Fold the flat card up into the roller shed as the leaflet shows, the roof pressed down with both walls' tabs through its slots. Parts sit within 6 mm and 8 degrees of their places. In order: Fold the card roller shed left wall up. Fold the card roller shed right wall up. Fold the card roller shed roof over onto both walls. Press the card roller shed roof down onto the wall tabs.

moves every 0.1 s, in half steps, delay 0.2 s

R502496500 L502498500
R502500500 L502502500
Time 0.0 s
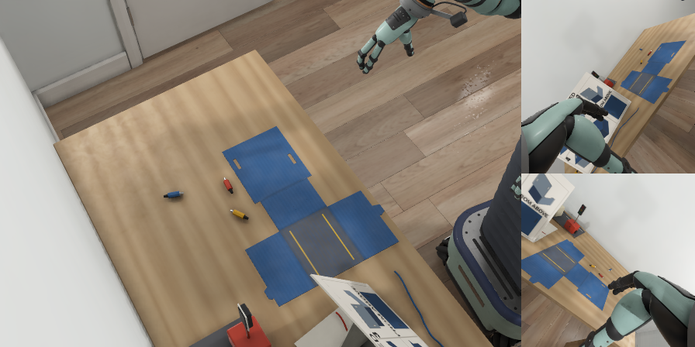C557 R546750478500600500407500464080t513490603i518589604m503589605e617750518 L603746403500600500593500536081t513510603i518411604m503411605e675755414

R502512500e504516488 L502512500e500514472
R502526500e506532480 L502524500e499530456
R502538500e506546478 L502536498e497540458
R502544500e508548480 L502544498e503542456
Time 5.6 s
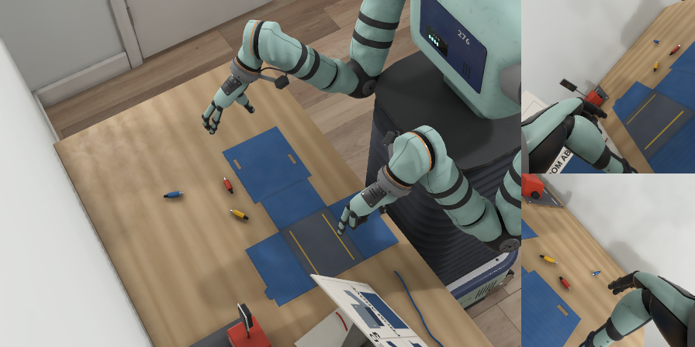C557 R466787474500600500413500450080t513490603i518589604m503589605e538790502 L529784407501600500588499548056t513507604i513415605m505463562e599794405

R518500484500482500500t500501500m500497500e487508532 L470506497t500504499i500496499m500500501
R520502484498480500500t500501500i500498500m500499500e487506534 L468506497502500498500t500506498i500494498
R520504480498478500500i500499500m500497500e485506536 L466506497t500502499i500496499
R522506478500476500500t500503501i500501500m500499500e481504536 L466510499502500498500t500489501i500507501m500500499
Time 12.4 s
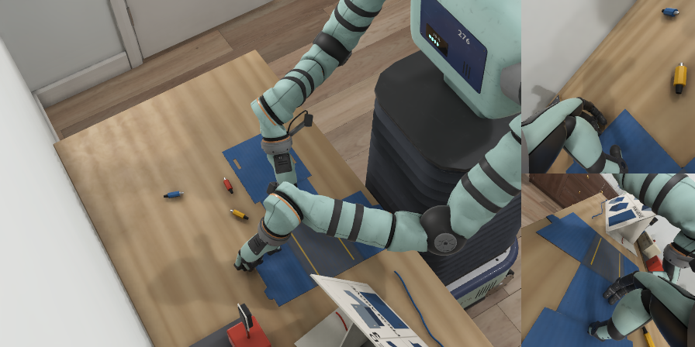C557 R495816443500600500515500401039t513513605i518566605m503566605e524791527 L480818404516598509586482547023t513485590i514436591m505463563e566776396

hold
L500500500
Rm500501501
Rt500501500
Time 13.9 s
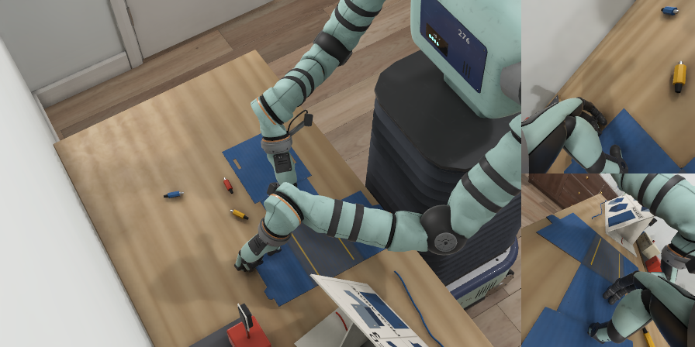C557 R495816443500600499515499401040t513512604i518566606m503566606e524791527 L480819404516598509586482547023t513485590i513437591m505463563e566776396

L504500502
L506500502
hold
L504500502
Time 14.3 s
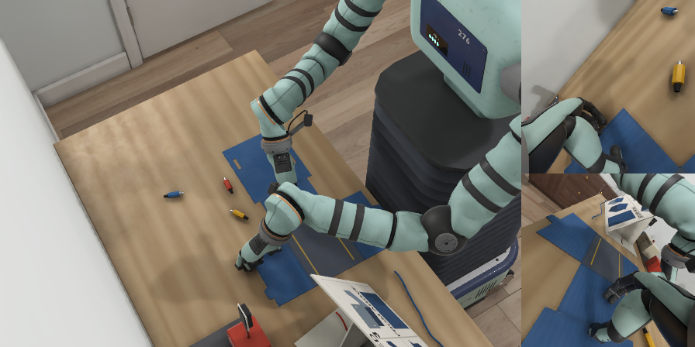C557 R495816443500600499515499401041t513512604i518566605m504566605e524791527 L480819404515598509587482547023t513485590i513436591m505463563e566776396

L504498502
Rt500501501m499500501 L506498502
L506500502i500500501
hold
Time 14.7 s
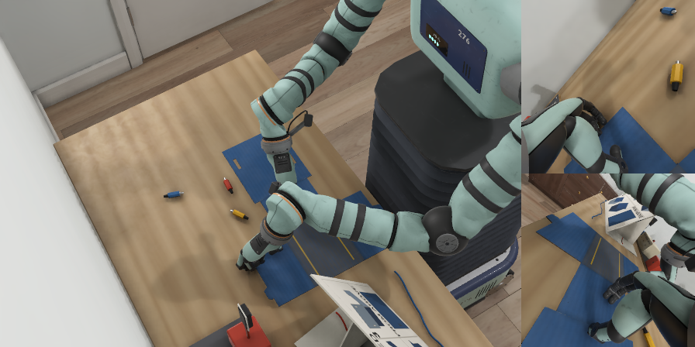C557 R495816443500600499515499401041t513512604i518566605m504566605e524791527 L480819405515598509587482547023t513485590i513436592m505463563e567777396

L506500502
hold
L506500502i500503500
hold
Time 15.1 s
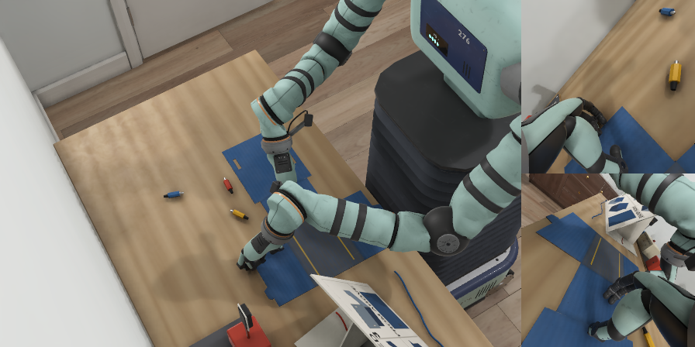C557 R495816443500600500515500401040t512513605i518566605m504566605e524791527 L481819405515598509587482547024t513485590i513434592m505463563e567777396

hold
Rt500502499 L502500502i500504499
hold
Li500505499
R502502502
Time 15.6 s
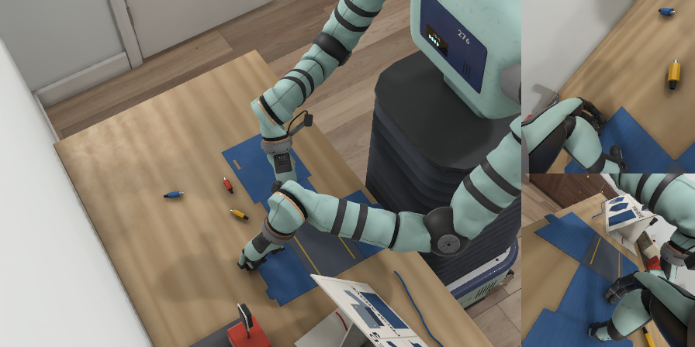C557 R495816443500600500515500401040t513513604i518566605m503565605e524791527 L481819405515598509586482547024t513485590i513435592m505463563e568777396

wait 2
R500504502t501500500m500502501
R500506502
R500508502i500500501 Li500504499
R500510502m499503501
Rt500500501
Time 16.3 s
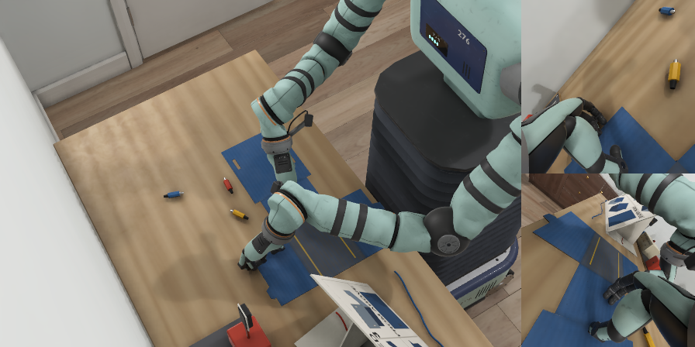C557 R495816443500600499515499401038t513514604i518565605m504565605e524791527 L481819405516598509586482547023t513485590i513436592m505463563e568777396

hold
Rt500499501 Li500505499
Ri500501500m500503501
Rt500499500
R500510502
Li501505499
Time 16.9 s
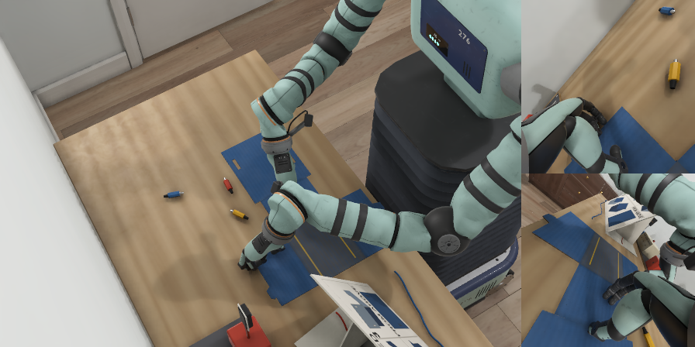C557 R495816443500600499515499401038t513514605i518565606m503565605e524791527 L481819405516598509586482547023t513485590i513436592m505463563e568777396

Rt500499500i500502500m500504501
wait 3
L502496504
Rt500498500i500502500m501504501
Ri500503500 L500496502i501506499
L500494502
Rt499498500 L502492502
Ri499502500m500504501 L502492504
L502492502
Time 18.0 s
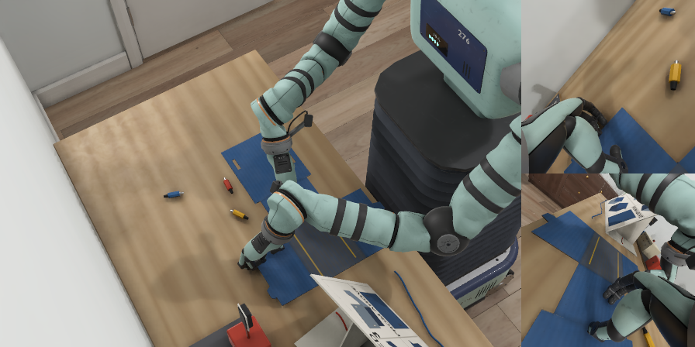C557 R495816443500600499515499401039t513513604i518566605m504565605e524791527 L481818405516598509586482547022t513485590i514437592m505463563e567777396

Rm500505501 L502492502i500504498
Ri499502501 L502492502
L502492502
Rt498498500m499504501 L500492502i500503499
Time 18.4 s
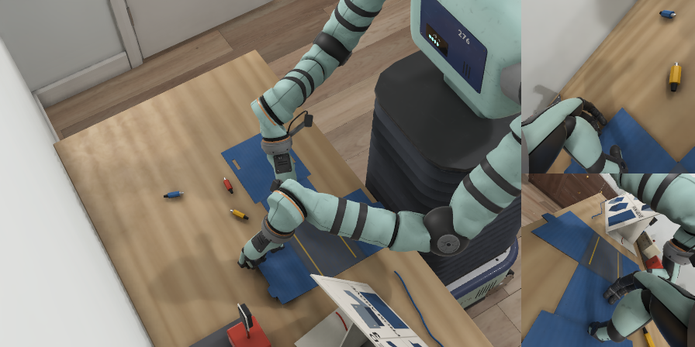C557 R495816443500600499515499401040t513513604i518566605m504566605e524791527 L481817405516598509586482547022t513485590i514437591m505463563e567777396

L500492502
Ri500502500 L502492502
L502492502i500502500
Rt499498501i501502500m500502501 L502492502
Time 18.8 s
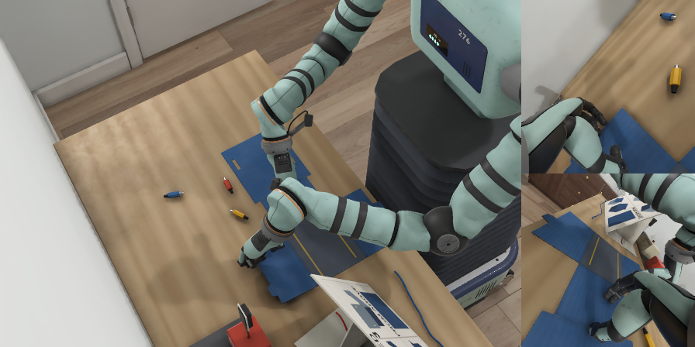C557 R495816443500600499515499401040t513513604i517566606m503567605e524791527 L481816405516598509586482547022t513485590i514438591m505463563e567777396

L500492502i500501500
Rm500501501
Li500499500
hold
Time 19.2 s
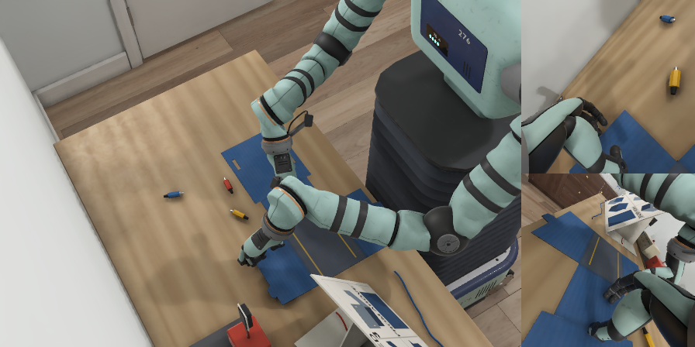C557 R495816443500600499515499401041t513513605i518566605m503567605e524791527 L481815405516598509586482547022t513485590i514438591m505463563e567777396

R500510504500500500500m500501501 Li500498500
Rt499498500m500500501
R500512504
R500514504i500499500
hold
R500516504t499498500i500498500m500500501
hold
Rm500500501
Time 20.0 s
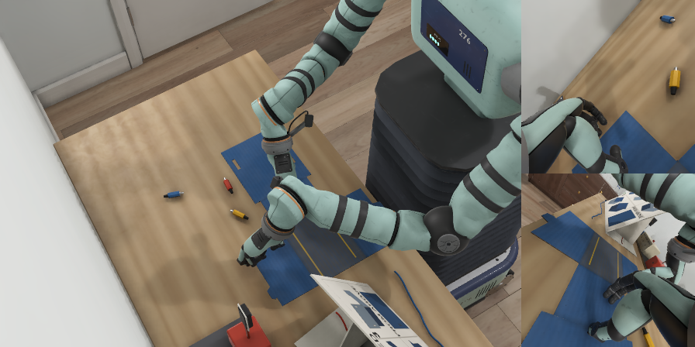C557 R495816443500600499515499401041t513512605i518567605m503566605e524791527 L481815405516598509586482547023t513485590i514436591m505463563e567777396

hold
Rt499499500i500498500m500500501
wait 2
L500498500500504500500
Rt499500500 L498502498500514500500
L496504496498522500500
R500514504 L496506496498524500500
Ri500497499m500499500 L498510498500524500500
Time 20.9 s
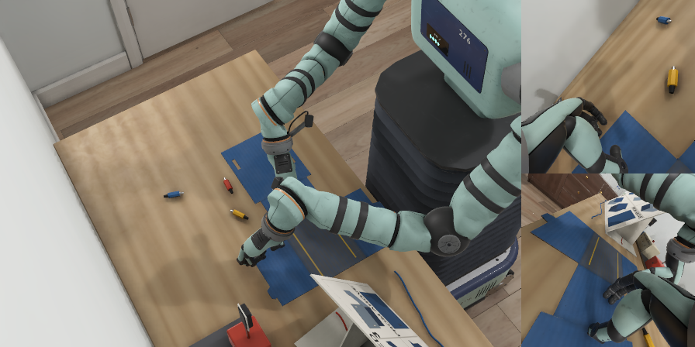C557 R495816443500600499515499401041t513512604i518566605m503566605e524791527 L481815405516598508589482543023t513485590i514436591m505463563e567776395

L498512498500518500500
Rt499501500 L500512500500510502500
Ri500501500 L500510504
R500514506i500502501 L500510504
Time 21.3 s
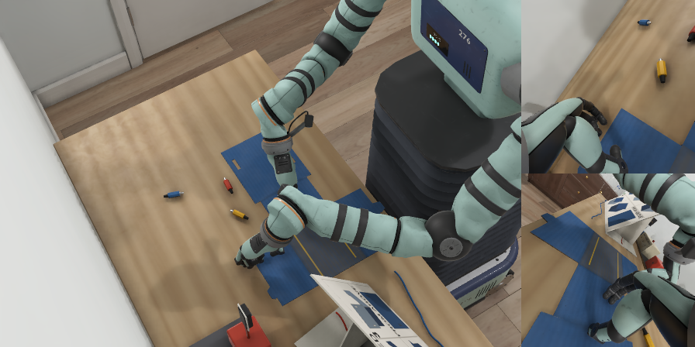C557 R495816443500600499515499401040t513512604i518564605m503566605e524791526 L481817404517598504595482527023t513485590i514436591m505463563e567775393

Rm500499501
Rt500501501
R500516504m500498501
Rt500501500i500502500 Li499499501
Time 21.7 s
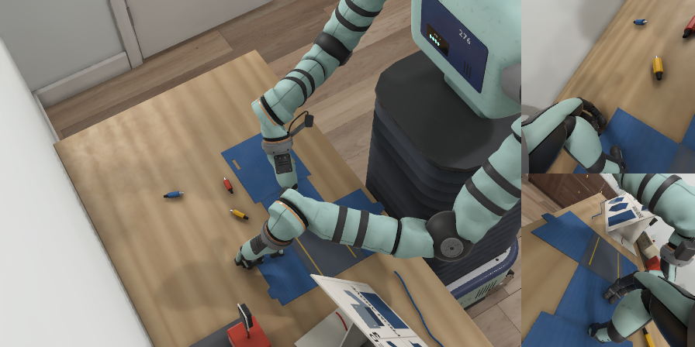C557 R495816443500600499515499401040t512512604i518564605m503567605e524791527 L480819404516599504595483526023t513485590i514437590m505463563e568776393

Rt500501500
Ri500503500 Li499499502
hold
L500500500
Rt500502500m500497500
L500502500500500498500
hold
Rm500497501
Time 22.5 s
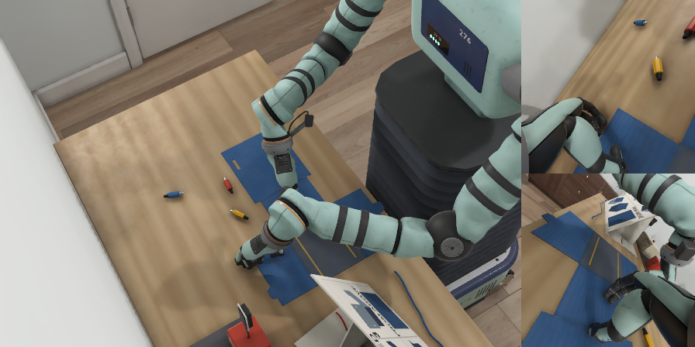C557 R495816443500600499515499401041t512513604i518566605m503566605e524791526 L480819404516599504595484526023t513485590i513437591m505463563e568776393

Ri500501501 L502502500i499498501
L504500502
Li499497501
L504502502
Rm501497500 L504502502i500499501
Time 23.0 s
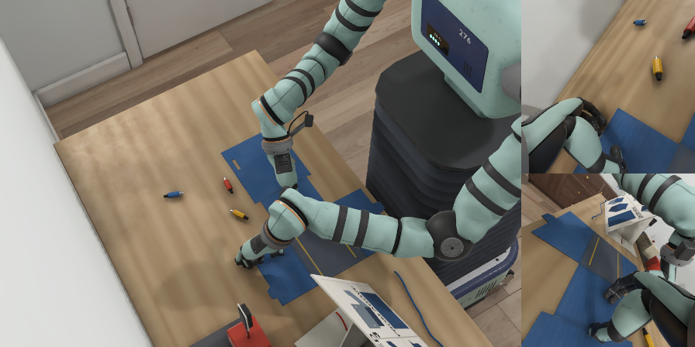C557 R495816443500600499515499401041t512512604i518566605m503566605e524791527 L480819404516599504595483526023t513485590i513437591m505463563e568776393

L504500502
Rt501503501i500501500 L504500504
R500516504m500497500 L506500504i500501501
hold
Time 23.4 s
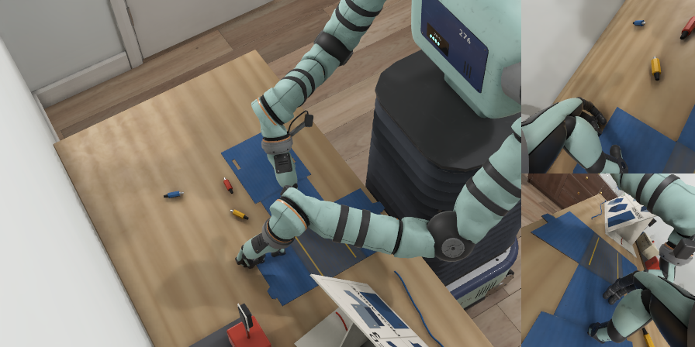C557 R495816443500600498515498401040t512512604i518566606m504566606e524791527 L481819405516599504595483526024t513485590i513435592m505463563e568776393

L504502502
Rt501502500 L506502502i500502500
R500514504m500499500 L506502502i500503500
Ri500500499 L506500502
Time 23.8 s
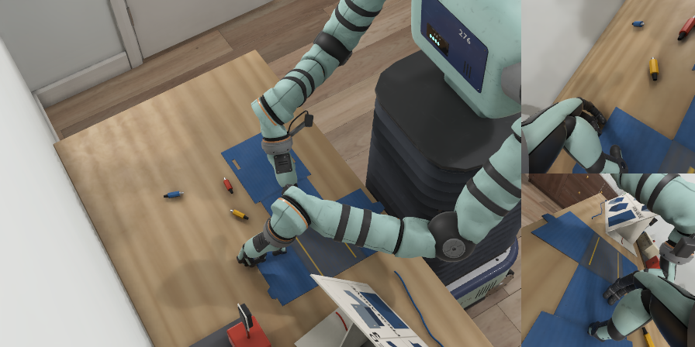C557 R495816443500600499515499401039t513513605i518566606m504564605e524791526 L482819405516599504595483526024t513485590i513434592m505463563e569776393

Li501505499
Rm499500500 L504502502i501506499
R500514504 Li501507499
Rt501502499 Li501507499
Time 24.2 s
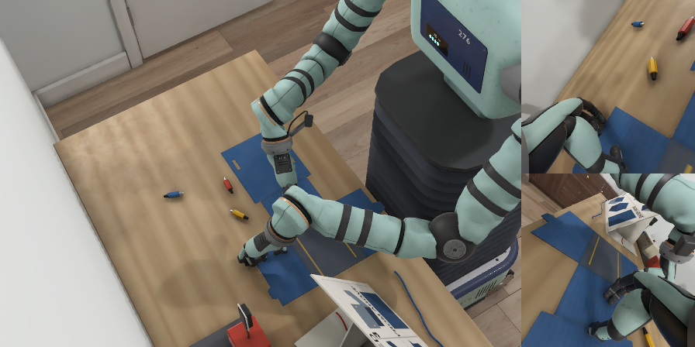C557 R495816443500600500515500401039t513513605i518566605m504564605e524791526 L482819405516599504595483526025t513485590i513433592m505463563e569777393

Rm500501500
Ri500500501 Li501508498
Rt500502500m500502501
R500514502 Li501509498
Ri500500501
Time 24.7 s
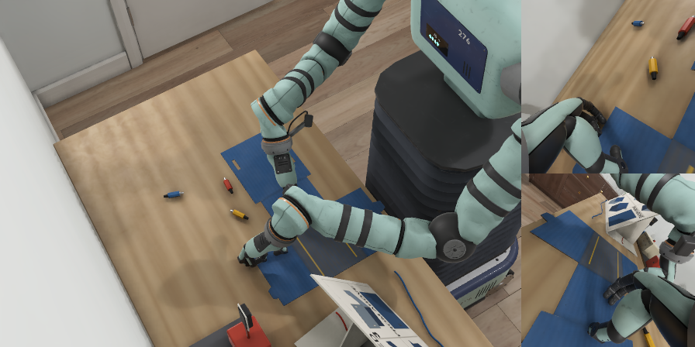C557 R495816443500600499515499401039t513513604i518566605m504564605e524791527 L482819405516599504595483526024t513485590i513434592m505463563e569777393

Rm500503501
Rt500503501 L504498504i501509498
R500516504 L504496504
Li502510497
Ri499500500 L504496504
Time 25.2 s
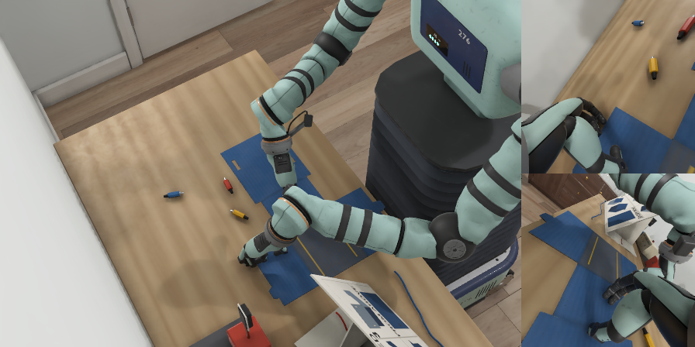C557 R495816443500600499515499401040t513512604i518565606m504565605e524791527 L482819405516599504595483526024t513485590i513434592m505463563e569777393

R500514504t499503500i499501500 L504494506i502510497
L504494506
Rm499503501 L504494506i502510497
Ri499501500 L504494506
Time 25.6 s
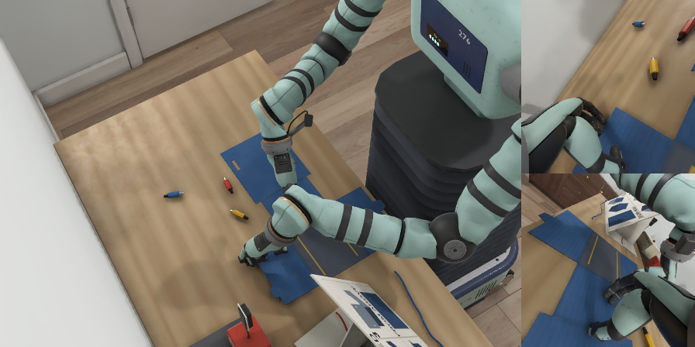C557 R495816443500600499515499401040t513513605i518565606m504565605e524791527 L482818405516599504595483526023t513485590i513435592m505463563e569777393

R500514502 Li502510497
Ri499501500
hold
Li502511496
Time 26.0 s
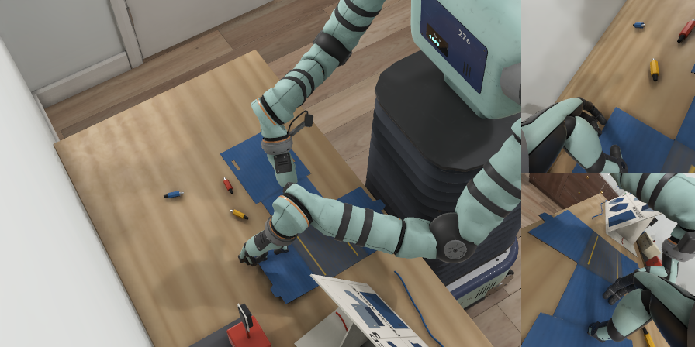C557 R495816443500600499515499401040t513513605i518565605m503565605e524791527 L483817405516599504595483526023t513485590i513435592m505463563e569777393

L502498506
Rt500504499 L502494506
L504490506
Rm500503500 L504486506i502510497
Ri499502500 L506484508
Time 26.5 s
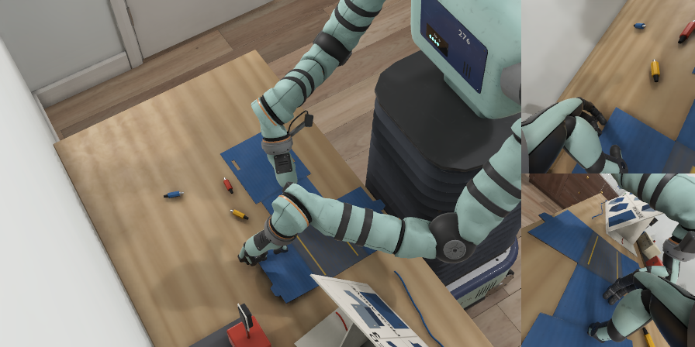C557 R495816443500600499515499401040t513512604i518565605m503565605e524791527 L482816405516599504595483526023t513485590i513436591m505463563e569776393

L506482508
Rm500503501 L508482508
L510480508i501509498
L512480510
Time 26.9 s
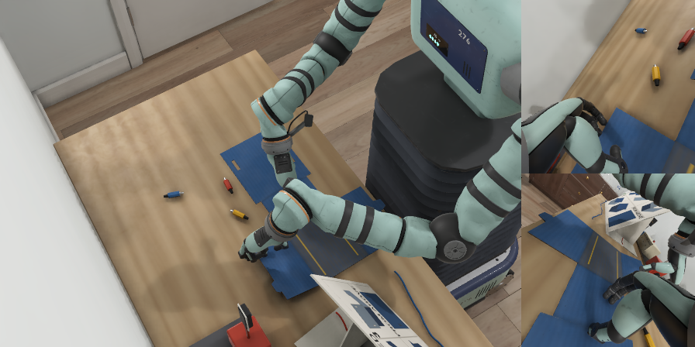C557 R495816443500600499515499401041t513512604i518565605m503566605e524791527 L483812405516599504595483526022t513485590i514438591m505463563e569776392

Rt500505500m500502501 L512482510i501508499
R500514502 L512484510i501507499
L514486510i501506499
L514488510
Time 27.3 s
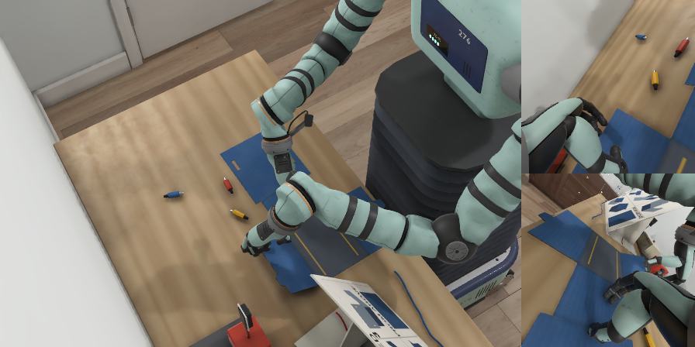C557 R495816443500600499515499401041t513513604i517566605m503566605e524791527 L485808406516599504595484526021t513485590i514439590m505463563e570776392

Rt500505501i500502501 Li501504500
Rm500501502
Li500503501
Li500502501
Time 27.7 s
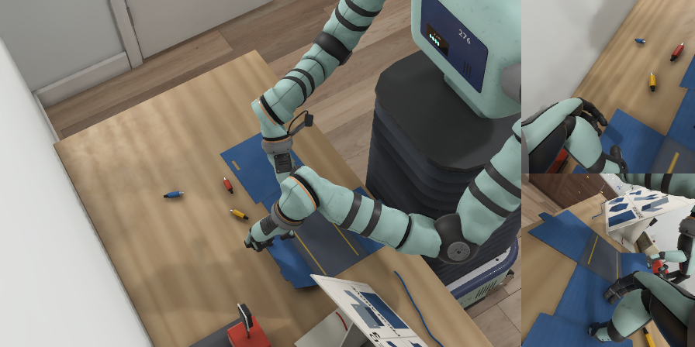C557 R495816443500600499515499401040t513513605i517566605m503567605e524791527 L486805407516599504595484526021t513485590i514440590m505463563e570777392

Ri500502500 L504502506
Rm500501501 L508496508i500502500
Rt500505499 L512492508i500502500
L514488510
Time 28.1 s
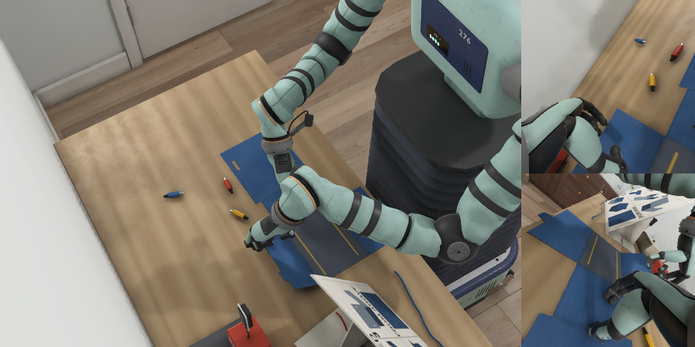C557 R495816443500600499515499401040t513513605i517566606m504566606e524791527 L486805407516599504595484526022t513485590i514438591m505463563e570777392

Ri500501500 L516486512
Rm500501501 L518486512
R500514502 L520486512
L520488514
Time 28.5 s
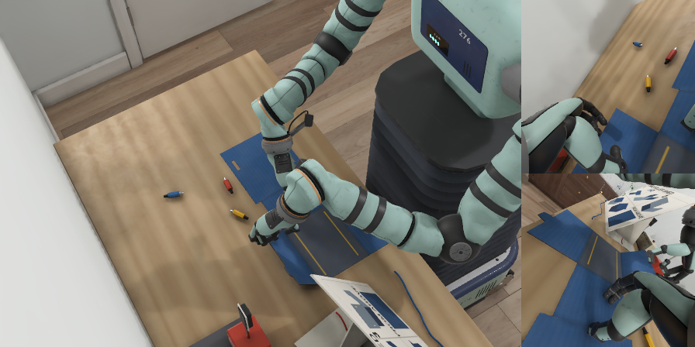C557 R495816443500600499515499401041t513513605i517566606m504566605e524791527 L489802409516599504595484526023t513485590i513437591m505463563e571778392

L520490514
Ri501500500 L520492514i500501501
L518494512i500500501
Rt499505499 Li500499501
